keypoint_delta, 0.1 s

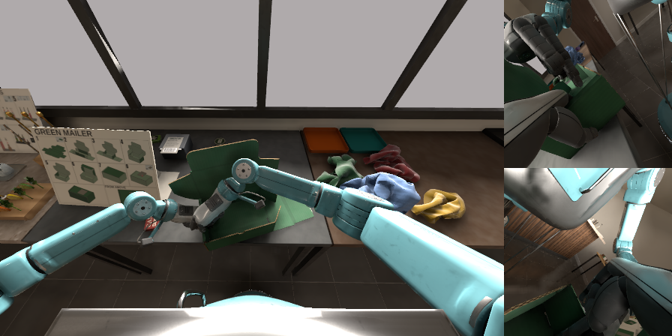R -145 498 196, -36 93 -9, -69 -33 -65, 0, tips 21 44 80, 18 47 124, 6 44 74. L -169 581 236, 12 99 3, -96 12 -24, 6, tips 16 -42 123, 21 -62 124, 4 -62 124. Base. Head 0 49. Camera 1452, 0 75 66, 100 0 0

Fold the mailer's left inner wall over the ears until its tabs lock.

R500500500t500501500i500499500m500500500 L502501500496501499504499501t500501500i500499500m500498500 B500500500 E501500
